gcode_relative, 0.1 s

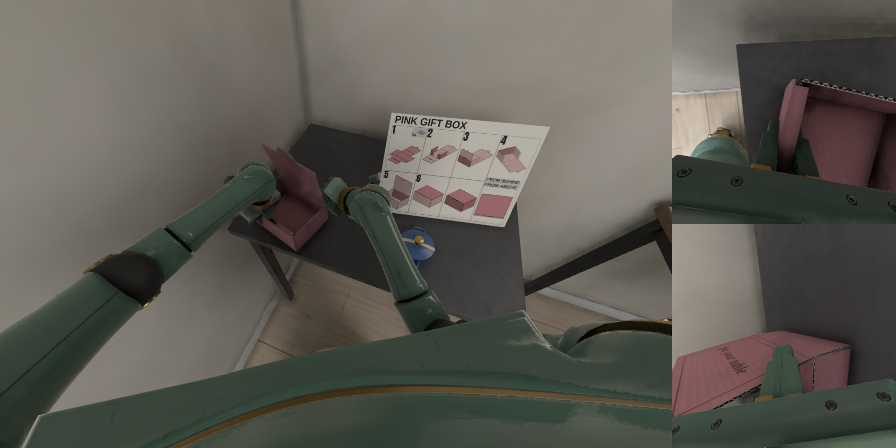R 544 -64 978, 75 37 -54, -27 -57 -77, 0. L 550 135 897, 22 19 -96, 66 -75 0, 13. Base. Camera 106 -13 1462, 56 -11 -82, -19 -98 0

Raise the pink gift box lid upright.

T1 G91 G1 X7.9 Y-9.7 Z-1.6 A0.0 B0.0 C0.0 S4.5
T2 G91 G1 X0.0 Y0.0 Z0.0 A0.0 B0.0 C0.0 S8.7
